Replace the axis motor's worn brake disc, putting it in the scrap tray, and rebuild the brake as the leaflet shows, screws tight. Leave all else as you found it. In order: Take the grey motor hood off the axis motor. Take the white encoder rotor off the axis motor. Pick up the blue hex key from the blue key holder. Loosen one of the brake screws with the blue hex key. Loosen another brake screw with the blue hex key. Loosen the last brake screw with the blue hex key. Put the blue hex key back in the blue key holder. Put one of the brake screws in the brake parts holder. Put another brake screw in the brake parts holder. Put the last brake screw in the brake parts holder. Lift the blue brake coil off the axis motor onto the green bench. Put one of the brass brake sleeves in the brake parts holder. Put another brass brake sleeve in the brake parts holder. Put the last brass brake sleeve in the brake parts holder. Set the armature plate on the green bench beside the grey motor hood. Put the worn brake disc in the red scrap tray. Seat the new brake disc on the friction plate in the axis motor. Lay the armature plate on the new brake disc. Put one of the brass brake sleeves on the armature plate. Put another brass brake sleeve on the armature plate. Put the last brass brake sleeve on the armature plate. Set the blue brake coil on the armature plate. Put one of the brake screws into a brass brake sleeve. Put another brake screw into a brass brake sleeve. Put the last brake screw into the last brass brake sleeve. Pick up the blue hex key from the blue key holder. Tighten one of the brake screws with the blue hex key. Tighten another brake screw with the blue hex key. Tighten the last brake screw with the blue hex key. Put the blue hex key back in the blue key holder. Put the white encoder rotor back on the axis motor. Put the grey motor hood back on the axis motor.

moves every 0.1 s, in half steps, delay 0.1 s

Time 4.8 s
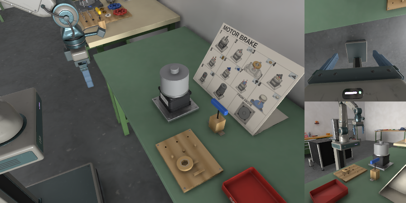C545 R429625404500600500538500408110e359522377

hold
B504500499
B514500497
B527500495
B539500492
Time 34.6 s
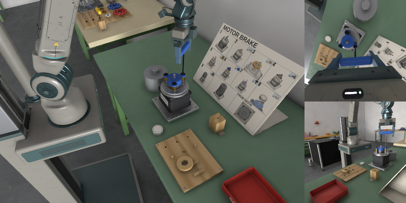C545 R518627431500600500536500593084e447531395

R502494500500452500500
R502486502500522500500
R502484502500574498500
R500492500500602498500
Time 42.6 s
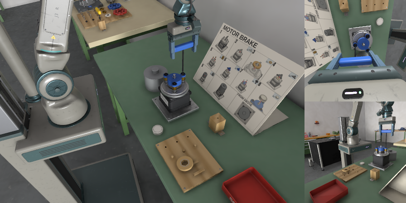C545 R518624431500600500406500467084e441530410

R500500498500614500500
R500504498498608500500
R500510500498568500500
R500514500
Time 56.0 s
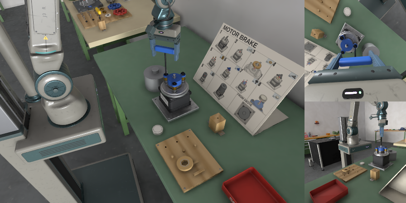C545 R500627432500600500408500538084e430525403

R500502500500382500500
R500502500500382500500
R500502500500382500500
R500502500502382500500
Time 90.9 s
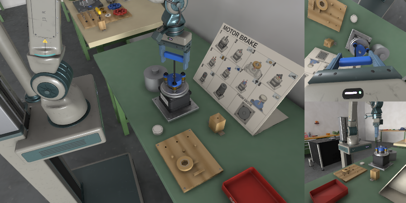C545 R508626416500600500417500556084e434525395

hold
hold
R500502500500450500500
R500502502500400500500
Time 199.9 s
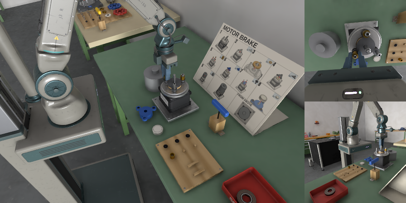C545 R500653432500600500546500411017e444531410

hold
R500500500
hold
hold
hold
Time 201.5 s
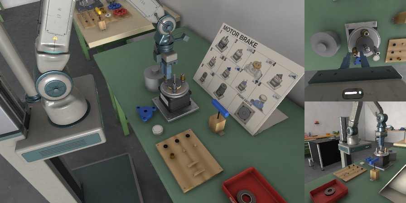C545 R500649432500600500546500411028e442531409

R501444478500508500500
R503458456500514500500
R502488430500516500500
R504516410500516500500
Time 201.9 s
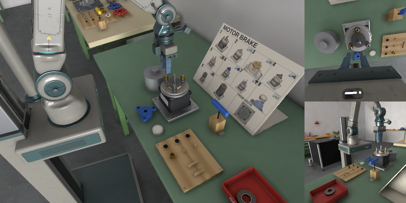C545 R500639425500600500540500408028e435527405

R503530401500514500500
R503536401500514500500
R502546407500516500500
R502554409500516500500
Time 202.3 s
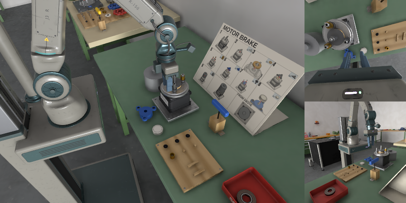C545 R501645404500600500529500404028e437527400

R501558411498516500500
R501558413498516500500
R501558413500514500500
R503558413500514500500
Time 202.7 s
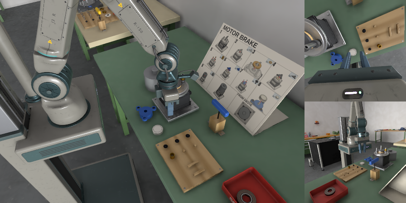C545 R502658385500600500517500402028e447531395

R503558411500516500500
R501556415500516500500
R500554419498516500500
R503550430498514500500
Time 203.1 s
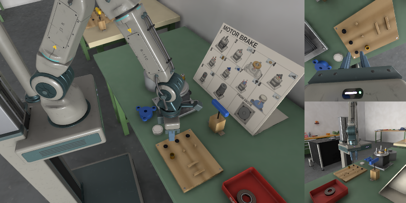C545 R503671366500600501506501400028e459538386

R502548448500514500500
R501544466500514498500
R500538484
R498528498
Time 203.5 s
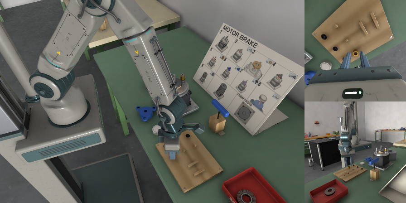C545 R503681356500600500496500400028e467545377

R498518502
R500510500
R500506500
hold
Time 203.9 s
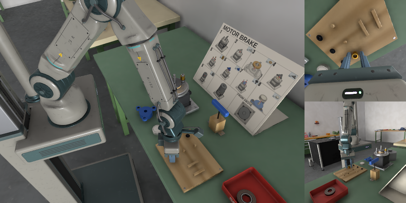C545 R503685356500600500496500400028e469548375

hold
R500498500500500500472
hold
R500500500
hold
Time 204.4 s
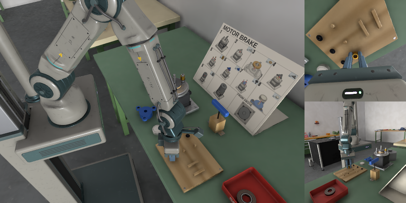C545 R503685356500600500496500400017e470548375

hold
R500492500
R500480500
R502462516500496500500
R505446537500488500500
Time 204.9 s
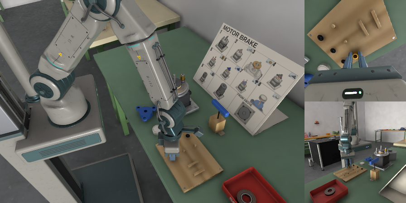C545 R503683356500600500496500400017e468547376

R507438562500484502500
R508438578500482502500
R509438586500482500500
R507438588500484500500
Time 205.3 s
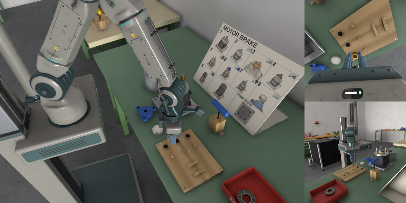C545 R504670368500600500506500400017e460539386

R507438588500484500500
R509440588500482500500
R511440589502482500500
R509438588502482502500
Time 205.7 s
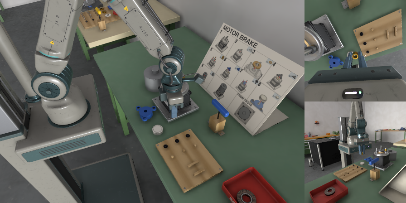C545 R506657387500600500519499402017e449532395

R509440586500484502500
R508444582500484500500
R507464574500482500500
R507488562502482500500
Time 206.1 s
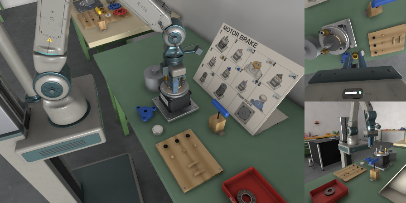C545 R507644406500600500531500405017e441529400

R505512545502484500500
R502524525500484500500
R500524510500488500500
R500516502
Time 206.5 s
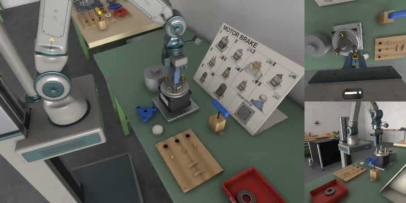C545 R508645416500600500543500410017e443530403

R500506500
hold
hold
hold
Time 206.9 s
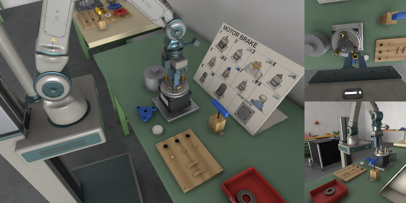C545 R508647416500600500545500411017e444530404

R500502500
R500504500
R502508500500498500500
R500510500
R500512500
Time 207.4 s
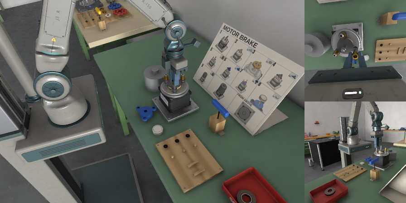C545 R508648417500600500546500411017e445531404

R500512500
R500510498
R500510498
R498510500
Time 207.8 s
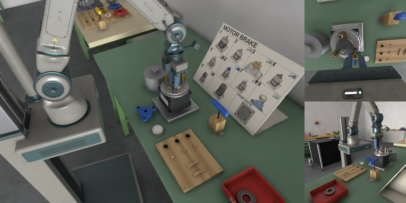C545 R508650416500600500546500411017e447532404

R500512500
R500512500
R500512500
R498510500
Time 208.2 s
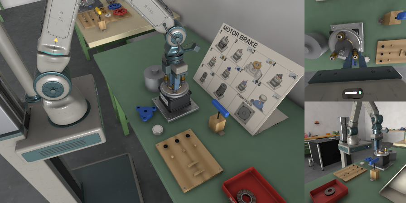C545 R508653416500600500546500411017e448532405

hold
R500500500
hold
hold
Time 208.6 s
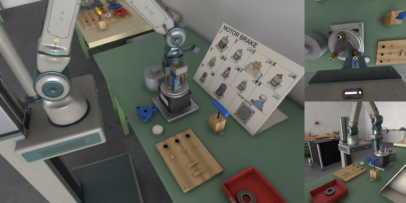C545 R508654417500600500546500411017e449533405

hold
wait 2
R500500500500500500511
hold
hold
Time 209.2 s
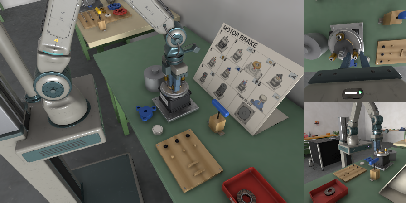C545 R508654417500600500546500411028e449533405

hold
R500496500
R500484500
R500468500
R500452500
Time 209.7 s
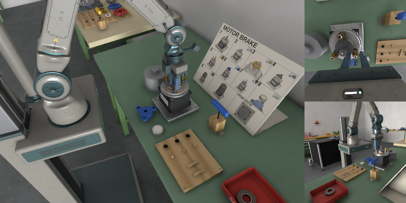C545 R508651417500600500546500411028e448532405

R496442499
R482444497
R462458496500500500540
R440486495500500500540
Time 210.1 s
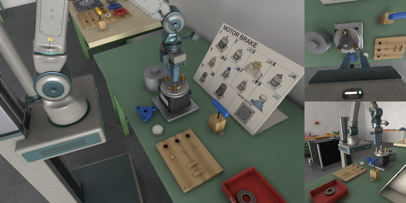C545 R506640416500600500546500411034e440528402

R426510495500500500525
R418524494
R416532491
R428544493
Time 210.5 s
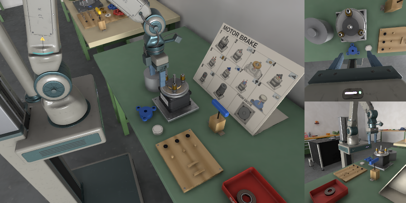C545 R489642415500600500546500411074e429524399

R444558496
R460576496
R472588498
R486596498
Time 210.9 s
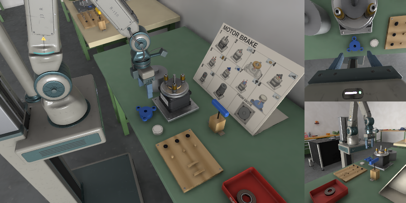C545 R478657414500600500546500411074e430525400

R496596499
R498582500
R498564500
R498544500
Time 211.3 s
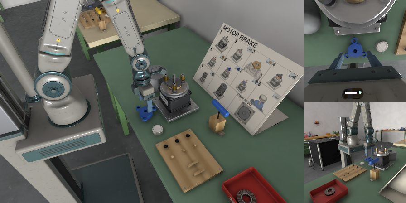C545 R477676414500600500546500411074e449533406

R500526500
R502510500
hold
hold
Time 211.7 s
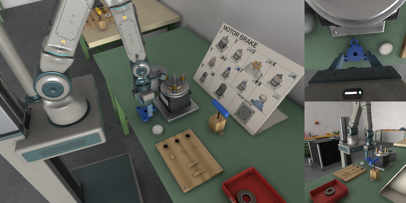C545 R477681414500600500546500411074e456538408

R500516500500502500500
R500532500
R500532500
R500522500
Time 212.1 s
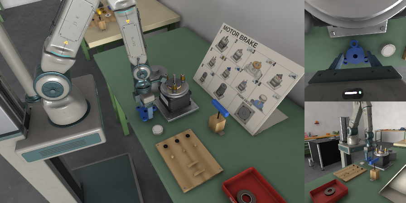C545 R477685414500600500545500411074e460540409

R498510500
R500504500
hold
R500500500500500500460
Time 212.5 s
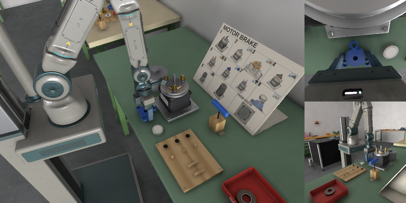C545 R477687414500600500545500411074e463543409

R500500500500500500460
R500500500500500500460
R500500500500500500490
R500500500500500500490
R500500500500500500490
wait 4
R500486500
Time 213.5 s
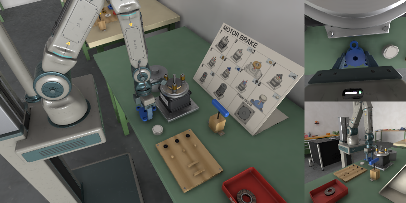C545 R477687414500600500545500411059e463543409

R500470500
R500452500
R500434500
R500420500
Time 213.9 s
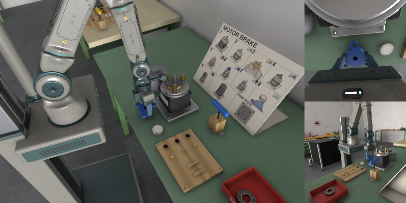C545 R477680414500600500545500411059e457538408

R500414500
R502414500
R504412501
R512404504
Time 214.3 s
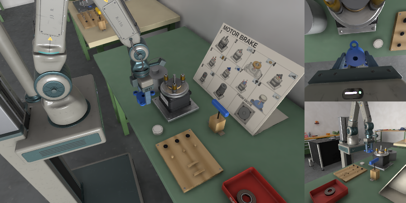C545 R477662414500600500545500411059e439528403

R523398510
R548414519
R571438527
R590458536
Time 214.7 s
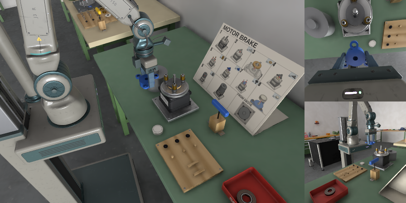C545 R484642417500600500545500411059e424523398

R597468539
R590482536
R578496530500498498500
R554516520
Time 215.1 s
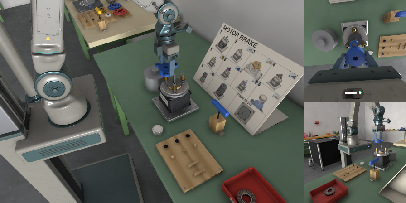C545 R504637424500600500545500411059e435527403

R530532513
R511530506
R502520500
R498508498
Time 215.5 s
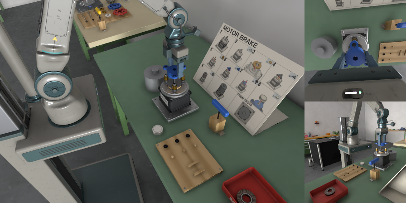C545 R510643427500600500546500411059e444531407

hold
hold
hold
R500502500
R500506500
